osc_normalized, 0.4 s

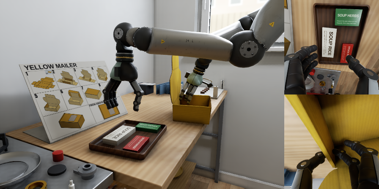R 589 -89 900, 35 5 -94, -12 99 1, 7, tips 0 -16 144, 23 39 146, 0 9 147, -23 39 147. L 610 417 967, 2 5 -100, -98 -19 -3, 73, tips 0 46 145, 23 -44 147, 0 -44 147, -23 -44 146. Base. Camera 173 924 1138, 57 -80 -20, -82 -58 -1

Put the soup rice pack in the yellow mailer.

[-0.006, -0.005, 0.000, 0.000, 0.000, 0.000, 1.00, 0.000, 0.020, -0.004, 0.000, -0.022, -0.006, 0.000, -0.025, -0.009, 0.000, -0.022, -0.006, 0.000, 0.000, 0.000, 0.000, 0.000, 0.000, -0.15, 0.000, 0.000, 0.000, 0.000, 0.000, 0.000, 0.000, 0.000, 0.000, 0.000, 0.000, 0.000, 0.000, 0.000, 0.000]
